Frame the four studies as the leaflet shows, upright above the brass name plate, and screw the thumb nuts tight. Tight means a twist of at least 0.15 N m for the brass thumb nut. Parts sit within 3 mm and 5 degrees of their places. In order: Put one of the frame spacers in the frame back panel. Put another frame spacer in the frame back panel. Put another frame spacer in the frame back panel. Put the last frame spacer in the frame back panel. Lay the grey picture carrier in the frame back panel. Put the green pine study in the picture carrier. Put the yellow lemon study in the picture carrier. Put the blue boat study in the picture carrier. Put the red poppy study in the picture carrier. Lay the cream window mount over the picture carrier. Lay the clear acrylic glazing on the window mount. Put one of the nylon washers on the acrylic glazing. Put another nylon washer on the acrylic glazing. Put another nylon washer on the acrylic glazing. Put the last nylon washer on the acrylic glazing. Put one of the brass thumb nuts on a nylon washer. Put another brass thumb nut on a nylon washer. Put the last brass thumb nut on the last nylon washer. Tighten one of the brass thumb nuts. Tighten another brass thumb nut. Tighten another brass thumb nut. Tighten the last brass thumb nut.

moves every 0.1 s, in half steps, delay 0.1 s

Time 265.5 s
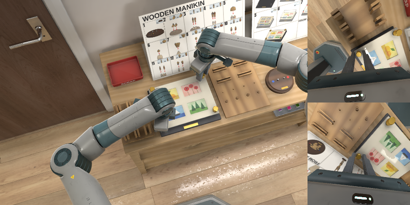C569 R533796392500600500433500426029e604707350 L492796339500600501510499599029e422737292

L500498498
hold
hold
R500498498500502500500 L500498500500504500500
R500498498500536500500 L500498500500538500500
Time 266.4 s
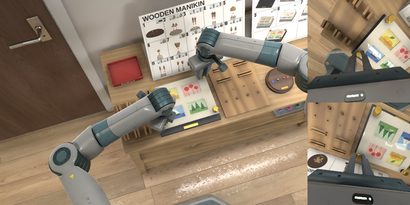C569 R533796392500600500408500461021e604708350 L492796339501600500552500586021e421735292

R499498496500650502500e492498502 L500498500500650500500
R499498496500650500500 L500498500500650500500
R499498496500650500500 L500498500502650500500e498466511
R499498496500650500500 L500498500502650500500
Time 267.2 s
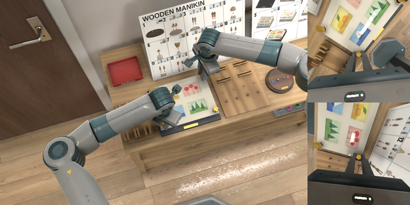C569 R533796392501600500479500598021e604707350 L492796339500600499575499433021e420725295

R498498499500650502500 L502498500500650500500
R498498499500652502500e490498502 L502498500500650500500
R498498499500652502500 L502498500502650500500e501478506
R498498499502650500500 L502498500502652500500
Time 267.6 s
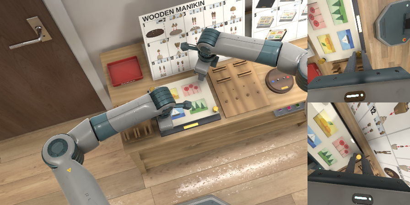C569 R533796392500600499549500587021e604707350 L491796339499600499512499401021e420722296

R498498499502650500500 L502498500500652500500
R498498499502650500500e494500499 L501498498500650500500
R498498500500650500500 L501498498500650500500
R498498500500650502500e492498500 L501498498500650500500e499476504
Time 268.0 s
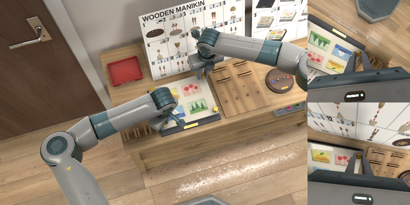C569 R533796392500600500597500522021e603706350 L492796339499600500434499425021e420718296

R500498500502650501500 L501500498500650500500
R500498500502650500500 L501500498500650500500
R500498500502652500500e496496499 L501500498500650500500
R500498500500650500500 L501500498500650500500
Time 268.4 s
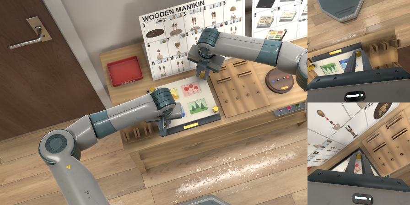C569 R533796392500600500576500435021e603705350 L492796340499600501400499508021e420714297

R500498500500622500500 L500500498500622500500
R500498500500578500500 L500500498500578500500
hold
hold
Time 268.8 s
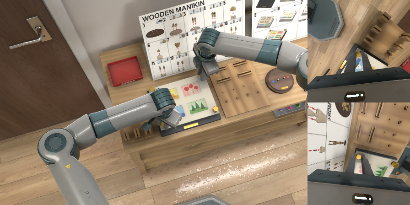C569 R533796392500600500534500406021e603705350 L492796340500600501417499556021e420713297

hold
hold
R501498498502498500515 L500498498500500500514
R501498498502498500508 L500498498500500500508
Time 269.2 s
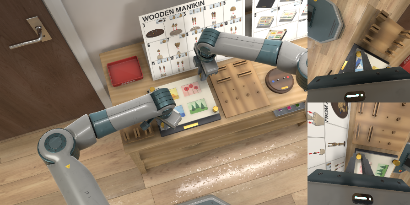C569 R533796392500600500530500405021e603705350 L492796340500600501419499559023e420713297

hold
R500498498500500500500
hold
R500498498500472500500 L501498498500470500500
R501498498500426500500e494504499 L500498498500426500500e502504501
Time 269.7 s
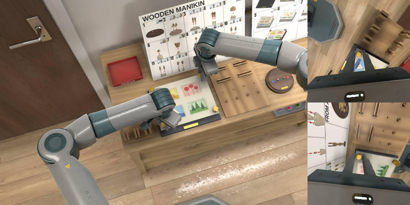C569 R533796392500600500531500405029e603704350 L492796339500600501419499559029e420713297

R501498498500386500500 L500500498500386500500
R501498498500362500500 L500498498500364500500
R500498498500354500500e496508499 L501498498500354500500
R500498498500350500500 L501498498500352500500
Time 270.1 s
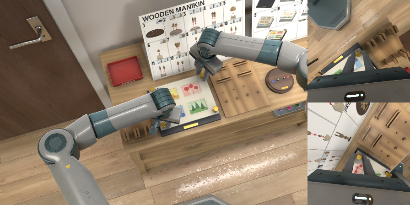C569 R533796392500600500573500431029e603705350 L492796339499600500401499513029e420714297

R500498498500350500500 L500500498500350500500
R499498496500350500500e494506499 L500500498500350500500
R501498498500350500500 L500498498500350500500
R501498498500350500500 L501498498500350500500
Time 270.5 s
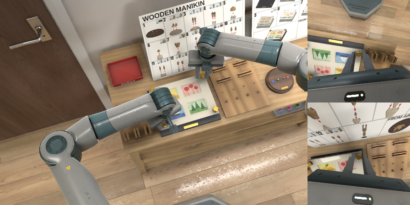C569 R533796392500600500599500517029e604706350 L492796339500600500430499428029e420718296

R501500498500350500500e492508500 L501498498500350500500e501522498
R501498498500350500500 L500500498500350500500
R500498498502350500500 L500498498500350500500
R500496498502350500500e492506500 L500498498500350500500e504520499
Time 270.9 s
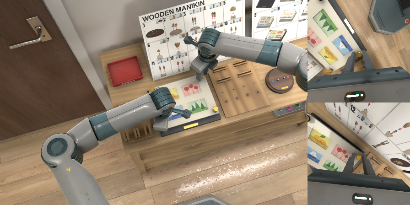C569 R533797392500600499554501584029e604707350 L492796339500600499506499400029e420722295

R501498498502350500500 L501498498500348500500
R501496498500350500500 L501498498500348500500
R501498498500350500500e490504502 L501498498500350500500
R500498498500350500500 L500498498500350500500e505524497
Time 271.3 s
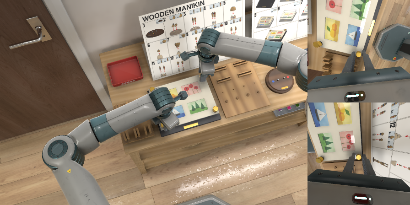C569 R533796392500600500474500597029e604707350 L492796339500600500578500438029e420726295

R500498498500350500500 L500500498500350500500
R500498498500348500500 L500498498500350500500
R501500498500348500500 L501500498500350500500
R500498498500350500500e494506499 L501498498500350498500
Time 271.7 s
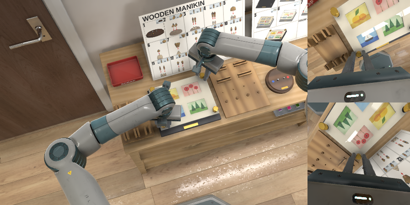C569 R533796392500600500416500555029e604707350 L492796339500600500600500505029e420728294

R500496500500350500500 L500498500500350500500
R500496498500350500500 L500498498500350500500e507528494
R500498498500350502500 L500498498500350500500
R501498498500370502500 L501498498500370500500
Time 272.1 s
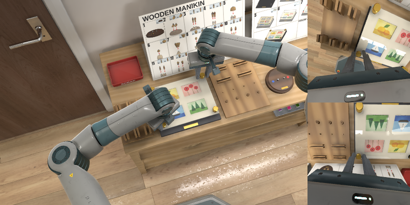C569 R533796392500600500403500475029e604708350 L492796339500600500564500577029e421734293

R501498498500414500500 L501498498500414500500
L502498500500456500500
R500498498500484500500
hold
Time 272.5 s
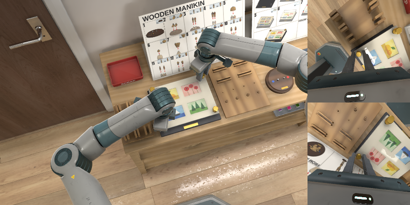C569 R533796392500600500432500426029e604709349 L492796339500600500511500599029e422737292

L500498498
hold
R501498498500500500471 L500498498500500500471
hold
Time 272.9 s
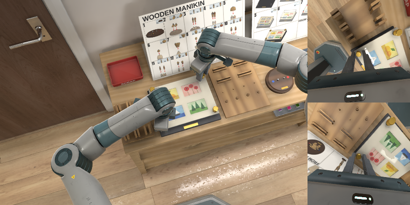C569 R533796392500600500433500426029e604709349 L492796340500600500510500599029e422737292

hold
hold
R500498498500522500500e494496499 L500498498502522500500
R500498498500564500500 L500498498502564500500
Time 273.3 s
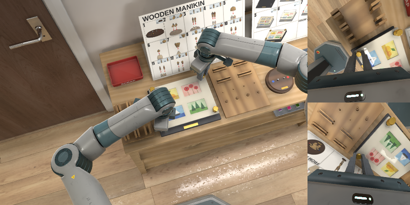C569 R533796392500600500433500426020e604709349 L492796339500600500510500599021e422737292

R499498496500606500500 L500498498502606500500
R499498496500634500500e492500500 L500498498502634500500e494466510
R499498496500644500500 L500498498500644500500
R499498496500648500500 L500500498500648500500
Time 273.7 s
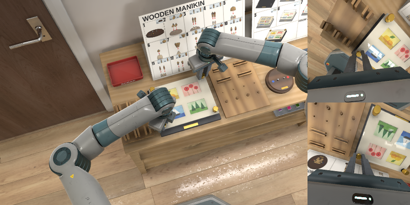C569 R533796392500600500404500473020e604708350 L492796339501600500562500579021e421733293

R499498496500650500500e494498499 L500500500500650500500
R499498496500650500500 L500500500500650500500
R499498496500650500500 L502500500502650500500
R499498496500650500500e488500503 L502500500502650500500
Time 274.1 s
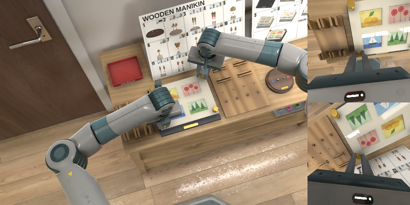C569 R533796392500600500410500543020e604707350 L492796339500600499598500518021e420729294

R499498496500650500500 L502500500502650500500e500476508
R497498497500650500500 L502500500500650500500
R497498497500650500500 L502500500500650500500
R497498497500650500500 L502500500500650500500
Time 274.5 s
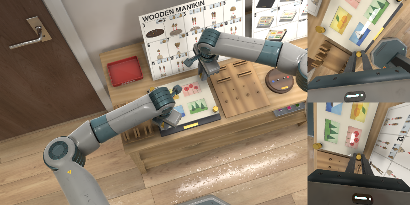C569 R533797392500600500481500598020e604707350 L492796339500600499573500432021e420724295

R498498499500650500500e490502500 L502500500500652500500e502476508
R498498499500650500500 L501500498500652500500
R498498499500650500500 L501500498500652500500
R498498499500652500500e492500500 L501500498500650500500
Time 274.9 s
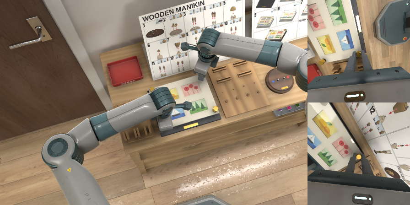C569 R533797392500600500551500586020e604707350 L491796339499600499509499400021e420721296

R498498499500652500500 L501500498500650500500
R498498499502646500500e492494500 L501500498500646500500
R498498500502640500500 L501500498500640500500
R498498500502630500500 L501500498500632500500
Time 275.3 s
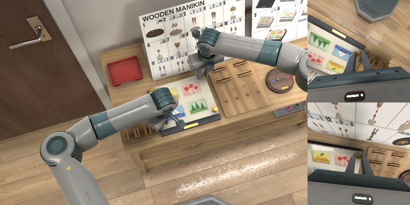C569 R533797392500600499598500521020e603706350 L492796340499600500433499426021e420718296

R500498500502624500500e494500499 L501500498500624500500e501482504
R500498500500616502500 L501500498500616500500
R500498498500608502500 L500500498500606500500
R500498498500596500500e494498499 L500498498500596500500
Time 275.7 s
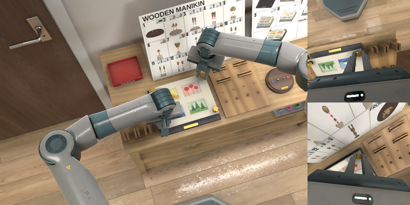C569 R533797392500600500585500447021e604705350 L492796339499600501400500493022e420714297

R500498498500584500500 L500498498500582500500
R500498498500568500500 L500498498500570500500
R500498498502556500500 L500498498500556500500
R500498498502542500500 L500498500500544500500
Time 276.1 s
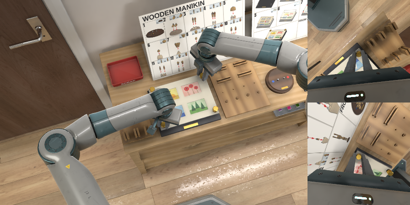C569 R533797392500600500553500415021e603705350 L492796339500600501407500537021e420713297

R500498498500532500500 L502498500500532500500
R500498498500524500500 L501498498500524500500
R500498498500520500500 L500498498500518500500
R500498498500514500500 L500498498500516500500
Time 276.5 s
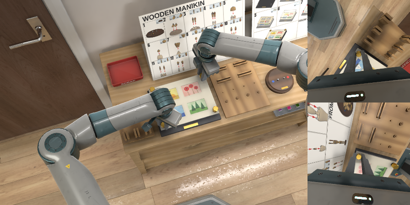C569 R533797392500600500537500407021e603705350 L492796340500600501415500553021e420713297

R501498498500512500500 L500498498500512500500
hold
hold
hold
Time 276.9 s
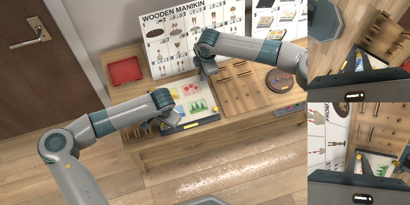C569 R533797392500600500532500405021e603705350 L492796340500600500418500558021e420713297

hold
hold
hold
R501498498500520500500e494496499 L500498498500522500500
R501498498500536500500 L500498498500538500500
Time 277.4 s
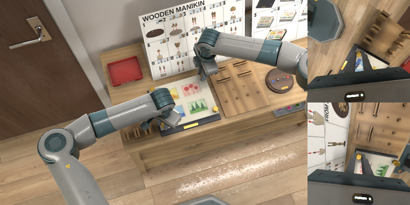C569 R533797392500600500531500405021e603705350 L492796340500600500419500558021e420713297

R500498498500536500500 L500498498500536500500
R500498498500524500500
hold
hold
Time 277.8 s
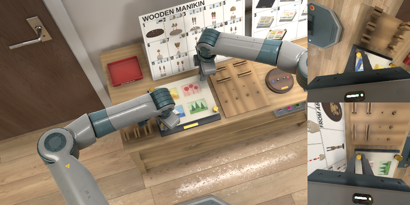C569 R533797392500600500516500401021e603704350 L492796339500600500429500571021e420712297

hold
hold
L501498498500512500500
L501498498502522500500
L501498498502530500500
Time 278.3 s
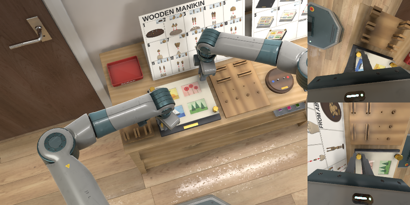C569 R533797392500600500515500401021e603704350 L492796339500600500432500573021e420712297

L503498497500534500500e506484507
L505498497500532500500e522422522
L501498498500524500500e535384527
L500498498
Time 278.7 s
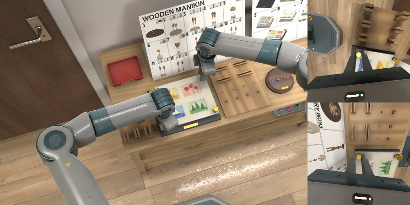C569 R533797392500600500514500401021e603704350 L492796340500600501445500584021e420708298

hold
hold
hold
hold
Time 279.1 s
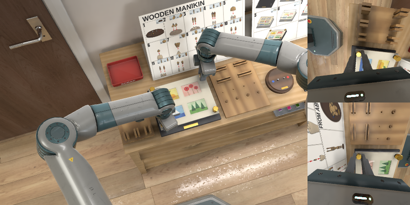C569 R533797392500600500514500401021e603705350 L492796340501600501448500586021e423696300

R500498498500500500514 L500498498500502502515e512482505
R500498498500500500508 L500498498500500502508e512482505
Le507492504
R501498498 L500498498500500500500
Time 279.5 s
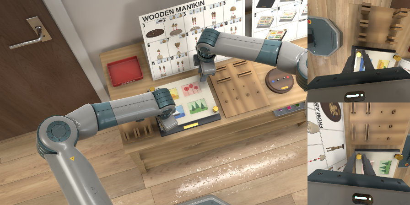C569 R533797392500600500514500401029e603705350 L492796340500600501449499586029e424694300

hold
hold
L500498498
R501480498 L500480498500498500500
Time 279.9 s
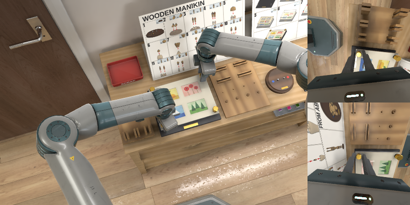C569 R533797392500600500514500401029e603705350 L492796340500600501449500586029e424694301

R501458496502496500500 L500458498500494500500
R501444494502478500500 L499446502500478500500
R503446487500456500500 L497446507500456500500e503466497
R506460482500428500500 L495462514500428500500
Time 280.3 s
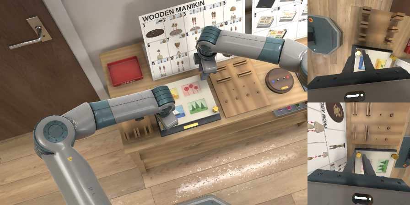C569 R533790391500600500524500403029e605701350 L492790340500600501440500580029e423690300

R507476476500406500500e512490499 L494478520500406500500
R508488471500388500500 L493490524500388500500
R507494470500376500500 L493494524500376500500e512498507
R509496467500368500500 L492496527500370500500e514494507
